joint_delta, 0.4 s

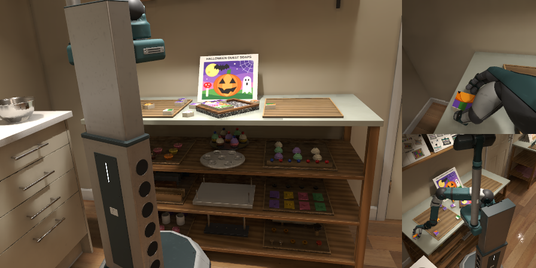R joints -61 80 88 -38 59, 332 572 33, -25 61 -75, 95 31 -6, 55, tips 15 12 125, 21 81 125, 4 82 125. Torso joints 876. Base. Camera -831 -954 402, 77 56 -31, 57 -82 -6

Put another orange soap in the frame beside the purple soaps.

R498517485497502485t500508500i500492500m500491500 B500500500
